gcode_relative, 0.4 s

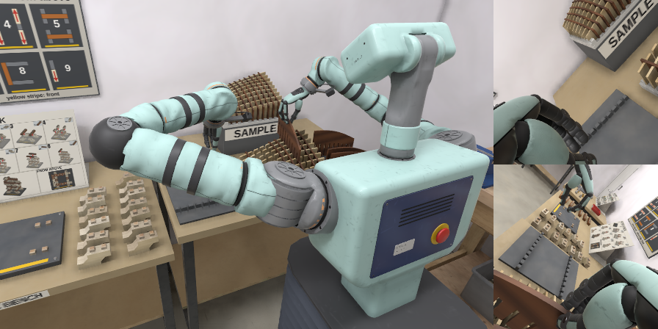R 520 -50 240, 1 6 -100, 25 97 6, 2, tips 13 31 105, 19 44 106, 3 46 105. L 462 242 221, 1 0 -100, -100 0 -1, 12, tips 13 -27 105, 18 -51 105, 3 -52 105. Base. Camera -317 493 658, 77 -36 -52, -40 -91 4

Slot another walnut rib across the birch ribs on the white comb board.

T1 G91 G1 X4.5 Y28.3 Z-19.5 A0.0 B0.2 C7.0 S0.0
T2 G91 G1 X0.0 Y0.0 Z0.0 A0.0 B0.0 C0.0 S12.1
